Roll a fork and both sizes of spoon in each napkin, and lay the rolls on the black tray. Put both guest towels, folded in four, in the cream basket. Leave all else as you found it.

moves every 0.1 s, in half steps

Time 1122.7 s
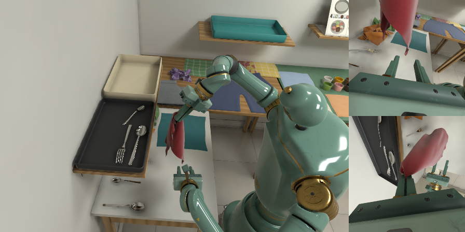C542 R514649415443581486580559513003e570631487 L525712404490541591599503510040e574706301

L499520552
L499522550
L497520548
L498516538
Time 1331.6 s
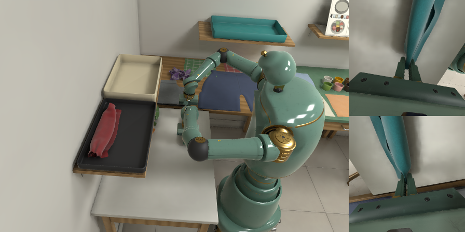C542 R536743530497600497400497507004e587668579 L533742467495600502600505498011e536671398

R503468497500500502500 L495468497499500502500
R505464495501500504500 L493466496499500504500
R508462492501500504500 L490464494
R510464490500500502500 L490466492501500504500
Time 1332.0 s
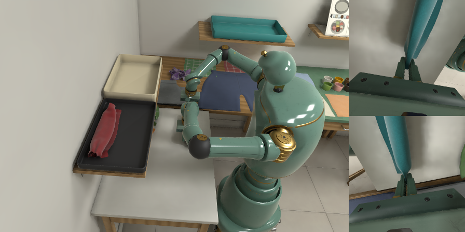C542 R537737530495600497400495507004e588664580 L531736467493600502600507498011e537667397

R506470490500500502500 L492472494
R503478493 L497480495
L500488498
R502496500
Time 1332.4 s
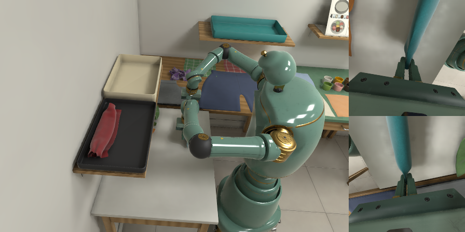C542 R538733528494600497400494507004e589662580 L530732466492600502600508498011e537664395

hold
R502498500499500502500
hold
hold
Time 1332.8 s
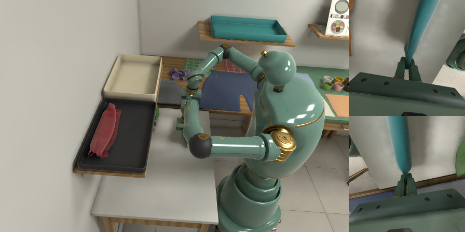C542 R538732528493600497400493507004e589662580 L530732466492600502600508498011e537664395

hold
hold
hold
hold
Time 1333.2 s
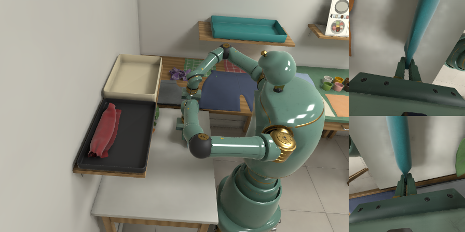C542 R538732528493600497400493507004e589662580 L530732466492600502600508498011e537664395

hold
hold
R501490496500502502500 L499490496500502502500
R502480491501504504500 L498478492501504504500
R505464487501506506500 L497462486499506506500
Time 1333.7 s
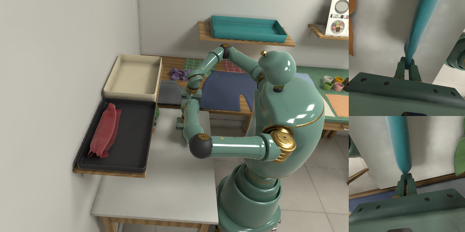C542 R538731528492600497401493508004e589661580 L530731465491600502600509497011e537663394

R508452482502508508500 L494450483500508508500
R509444477500510508500 L494442481500510510500
R510444473500512508500 L497440476500512510500
R511440467502510510500 L500438471502510510500
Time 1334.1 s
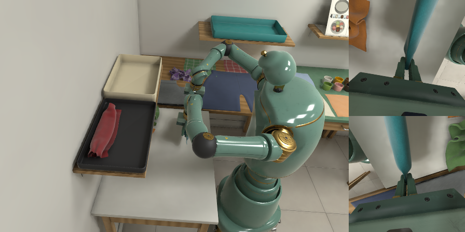C542 R540720523486599498402486516004e590656580 L529719461484599504598516490011e539656389

R512438462502508510500 L503438469502508510500
R512436462502508510500 L505436466502508510500
R511438467502508508500 L505438468500508510500
R509450475502506508500 L504452474499506506500
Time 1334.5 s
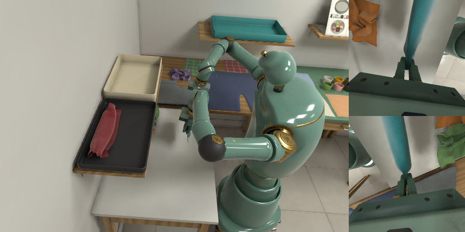C542 R542707515479598501405479521004e589649576 L529705454477597507596524484011e543648380

R506466482501504506500 L502468481499504504500
R502484491 L500484490
R501494498
hold
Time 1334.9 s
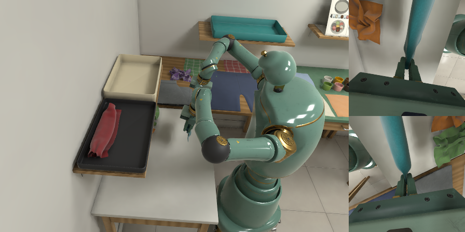C542 R543702513476597502406476523004e588646575 L529701452475597507595526482011e545646377

hold
hold
R500496500e505492503 L502496500
R501488504e506488501 L502490500
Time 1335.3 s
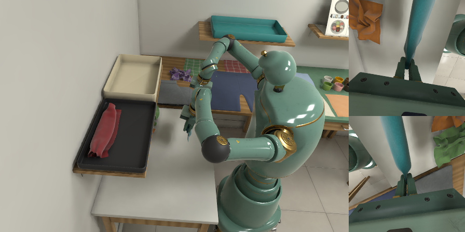C542 R543702513476597502406476523004e589645575 L529701452475597507595526482011e545646378

R503478503e511478502 L502480500e505484497
R502468501e510472498 L501472498e509474496
R502460500500500502500e511462495 L502462500500500502500e512464497
R504454499e513456495 L504454499e514456499
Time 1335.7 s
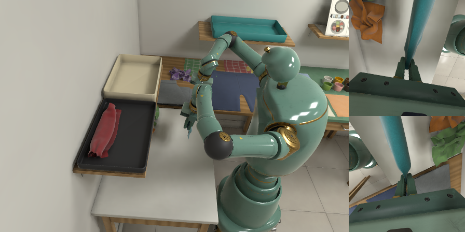C542 R543696513476597502406476523004e591639574 L529695451475597507595526482011e547641377

R502446500e513454495 L502446500e515452501
R500444500e513454493 L502446500e514450499
R500452500e511456493 L500452500e513456501
R502460500e509462496 L502460500e510462500
